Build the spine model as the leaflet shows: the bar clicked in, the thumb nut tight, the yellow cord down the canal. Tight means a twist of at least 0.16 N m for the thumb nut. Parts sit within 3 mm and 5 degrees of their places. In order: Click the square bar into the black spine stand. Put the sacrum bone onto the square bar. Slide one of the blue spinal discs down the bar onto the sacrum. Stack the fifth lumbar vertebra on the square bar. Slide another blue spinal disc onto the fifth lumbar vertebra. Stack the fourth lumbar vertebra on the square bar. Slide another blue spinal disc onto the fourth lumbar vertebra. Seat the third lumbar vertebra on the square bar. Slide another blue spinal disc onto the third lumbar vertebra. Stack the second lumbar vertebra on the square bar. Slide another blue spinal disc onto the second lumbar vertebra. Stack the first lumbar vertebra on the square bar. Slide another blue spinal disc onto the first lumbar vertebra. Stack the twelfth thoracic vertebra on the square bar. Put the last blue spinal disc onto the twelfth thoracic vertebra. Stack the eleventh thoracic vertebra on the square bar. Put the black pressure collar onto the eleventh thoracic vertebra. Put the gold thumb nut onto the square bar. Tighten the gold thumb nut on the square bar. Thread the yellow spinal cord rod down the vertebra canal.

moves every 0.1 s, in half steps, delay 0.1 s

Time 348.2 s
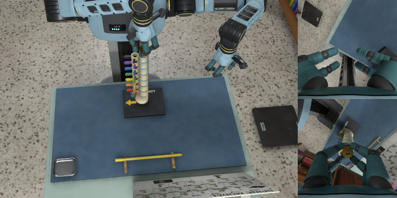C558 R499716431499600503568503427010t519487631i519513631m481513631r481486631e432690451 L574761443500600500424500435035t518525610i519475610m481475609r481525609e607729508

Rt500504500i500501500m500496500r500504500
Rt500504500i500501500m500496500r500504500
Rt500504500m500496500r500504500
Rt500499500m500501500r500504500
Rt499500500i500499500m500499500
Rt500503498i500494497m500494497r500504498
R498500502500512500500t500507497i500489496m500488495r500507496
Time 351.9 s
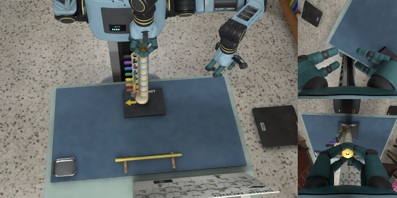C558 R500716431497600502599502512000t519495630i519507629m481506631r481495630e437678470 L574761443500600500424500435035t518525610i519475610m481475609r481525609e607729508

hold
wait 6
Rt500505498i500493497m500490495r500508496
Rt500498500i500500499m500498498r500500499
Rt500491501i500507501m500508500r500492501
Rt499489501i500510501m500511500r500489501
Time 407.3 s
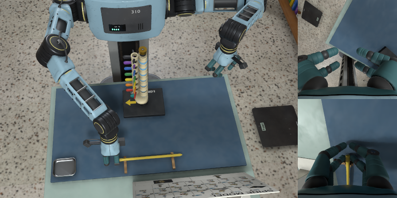C558 R472798365502598479489521597003t519492631i519511631m481513632r481489632e423723432 L574761443500600500424500435035t518525610i519475610m481475609r481525609e607729508

Ri500495500m500500499
Ri500495500
Rt500506497i500492496m500491497r500511496
Rt500514492i500481489m500479491r500522490
Rt500521487i500471480m500469482r500532481
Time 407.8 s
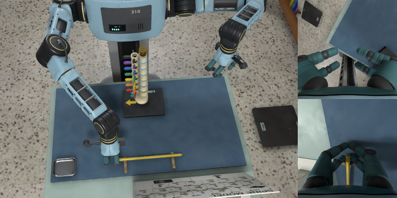C558 R472798365502598479489521597000t519495632i519508632m481514631r481489631e423723432 L574761443500600500424500435035t518525610i519475610m481475609r481525609e607729508

Rt500521486i500469478m500467480r500533479
Rr500532479
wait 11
R498488502
R498468502
R498444500
R496422499500496502500
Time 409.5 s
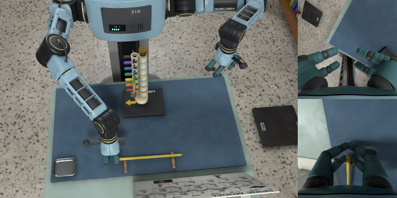C558 R472797365502598479489521597000t519497630i519507631m481513631r481492630e423722432 L574761443500600500424500435035t518525610i519475610m481475609r481525609e607729508

R493400495499484506500
R485380488498468516500
R480370483497450524500
R480370483494438529500
R481376487490430531500
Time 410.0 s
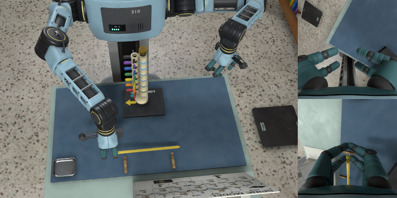C558 R471780363500598479478521595000t519497630i519507631m481513631r481492630e423715435 L574761443500600500424500435035t518525610i519475610m481475609r481525609e607729508

R481378491486428532500
R482380496482426532500
R482380500478426529500
R485380506474426527500e466440532
R487380510473428523500e455440538
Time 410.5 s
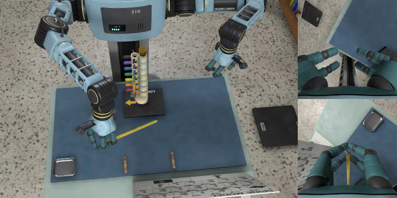C558 R467752360491594466428517567000t519497630i519507631m481513631r481492630e424706439 L574761443500600500424500435035t518525610i519475610m481475609r481525609e607729508

R487380519471428520500
R489380525470428516500
R492382533466426514500
R495384540464426509500
R500386548465426505500
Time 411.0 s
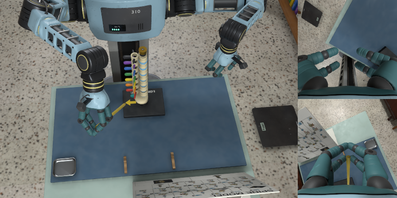C558 R466727363501583445403514518000t519497630i519507631m481513631r481492630e411694447 L574761443500600500424500435035t518525610i519475610m481475609r481525609e607729508

R503390557466428501500
R506394563464428497500
R509396568465426493500
R511400570465426487500e424524526
R513402570468426484500
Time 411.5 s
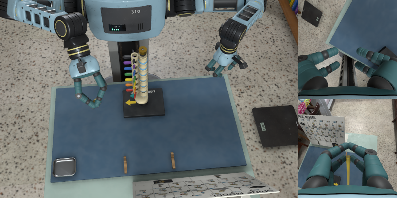C558 R468705374532567433407509465000t519497630i519507631m481513631r481492630e393693455 L574761443500600500424500435035t518525610i519475610m481475609r481525609e607729508

R517404573470426480500
R519404573471426478500
R520406575473426474500
R522406576476426471500
R522406576480426467500
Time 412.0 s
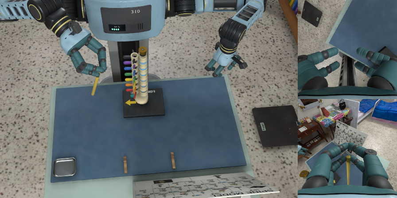C558 R472685389571547447438505422000t519497630i519507631m481513631r481492630e382700457 L573761443500600500424500435035t518525610i519475610m481475609r481525609e607729508

R524408576482424465500
R526410576487424464500
R530410579491424462500
R530412579495426461500e559510453
R532412577499430464500
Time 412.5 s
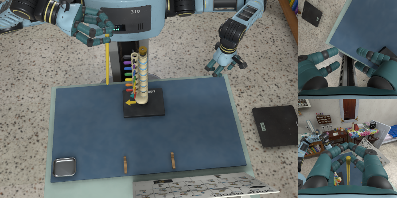C558 R478665405596524487486502401000t519497630i519507631m481512631r481492630e385706450 L573761443500600500424500435035t518525610i519475610m481475609r481525609e607729508

R532414577501438466500
R532416579504450472500
R534428577505464480500
R537450571504478488500
R535480557503488492500
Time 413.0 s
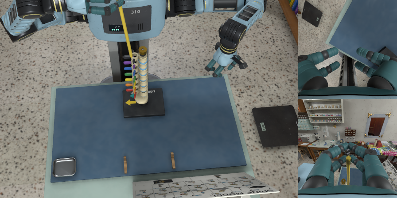C558 R485648422597503526526500403000t519497630i519507631m481512631r481493630e398704444 L574761443500600500424500435035t518525610i519475610m481475609r481525609e607729508

R529514538
R518528518
R507524507
hold
hold
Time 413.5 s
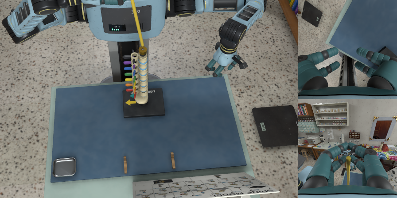C558 R491648429595500531531500405000t519497630i519507631m481512631r481493630e399706443 L574761443500600500424500435035t518525610i519475610m481475609r481525609e607729508

hold
hold
R498500502
hold
R499498504499500504500
R501498506497500508500
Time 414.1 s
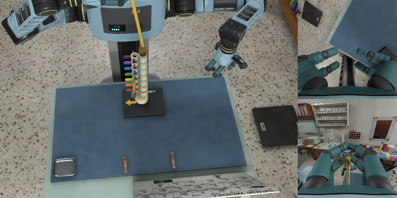C558 R491649429595500531531500405000t519497630i519507631m481512631r481493630e398706443 L574761443500600500424500435035t518525610i519475610m481475609r481525609e607729508

R503496508494500513500
R503494510494500515500
R503496510494500517500
R503502510494500515500
R503518508
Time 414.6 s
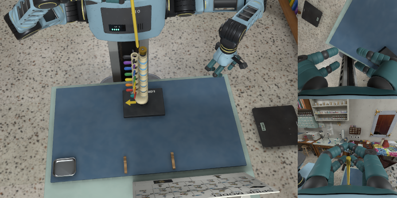C558 R492648430595510531531500405000t519497630i519507631m481512631r481493630e401702444 L574761443500600500424500435035t518525610i519475610m481475609r481525609e607729508

R499532506497500506500
R498540502
R496540501e474520497
R496528501
hold
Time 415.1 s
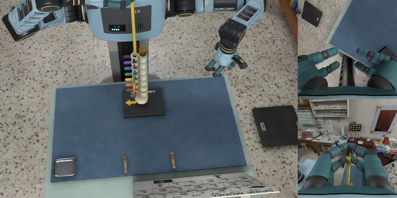C558 R493655430594514531531500405000t519497630i519507631m481512631r481493630e399703444 L574761443500600500424500435035t518525610i519475610m481475609r481525609e607729508

hold
hold
hold
R499502504
R499508506498500502500
R499522506
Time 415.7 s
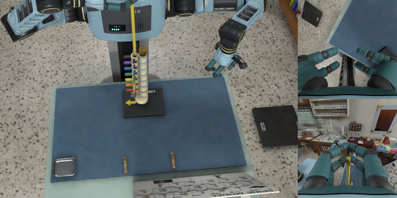C558 R493656431594514531531500405000t519497630i519507631m481512631r481493630e398704444 L574761443500600500424500435035t518525610i519475610m481475609r481525609e607729508

R497536504
R496546503
R496548501
R496546501
R497544504
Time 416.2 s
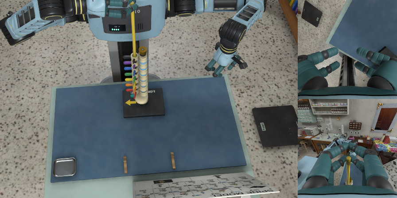C558 R493664431594515530531499405000t519497630i519507631m481512631r481493630e394708444 L574761443500600500424500435035t518525610i519475610m481475609r481525609e607729508

R497546504
R497550504
R498558502
R498562502
R497564504e473532503
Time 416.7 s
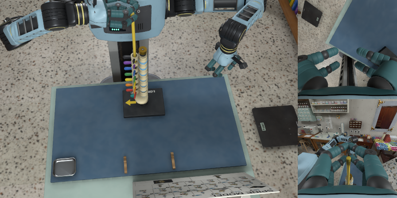C558 R493674431594515530531499405000t519497630i519507631m481512631r481493630e390714443 L574761443500600500424500435035t518525610i519475610m481475609r481525609e607729508

R496564503e473532505
R497562504e475532505
R498558502r500529480e481528504
R498540502e490520501
hold
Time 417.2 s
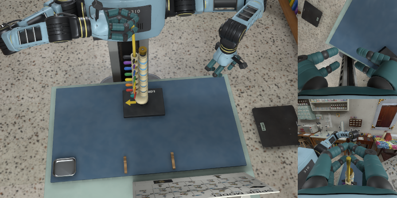C558 R493687431594514530531499405000t519497630i519507631m481507629r481498628e385721444 L573761443500600500424500435035t518525610i519475610m481475609r481525609e607729508

Rm500474483r500524484
hold
Rr500524483
Rt500520487m500473482
hold
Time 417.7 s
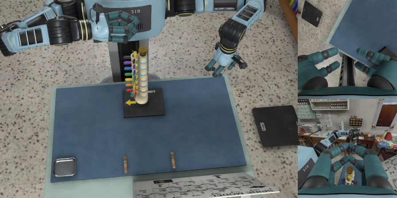C558 R493689431594515531531499405000t519497630i519507631m481508629r481498628e384722444 L574761443500600500424500435035t518525610i519475610m481475609r481525609e607729508

R498506502t500517490i500473482m500476485r500521486
R498518502t500503496i500488492m500490494r500506495
R496542499t500487500i500508499m500508500r500487502
R496570499t500483501i500516501m500514502r500481503
R496590497t500484502
R494600497m500510502r500488502e474548511
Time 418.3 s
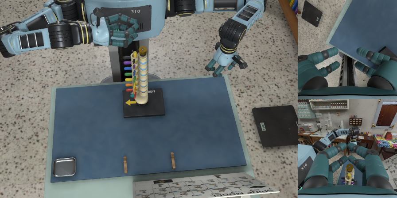C558 R493694431594515530531499405007t519487630i519511629m481512629r481490629e382726444 L574761443500600500424500435035t518525610i519475610m481475609r481525609e607729508

R496594497e478540511
R496580499i500502500
R498560502
R496542501
R498528502
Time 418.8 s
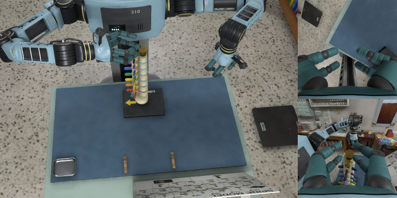C558 R492712430594514530531499405028t519478631i519522631m481522631r481478631e378734446 L573761443500600500424500435035t518525610i519475610m481475609r481525609e607729508

R498516500
hold
hold
hold
hold
Rt500505500i500495500m500495500r500505500
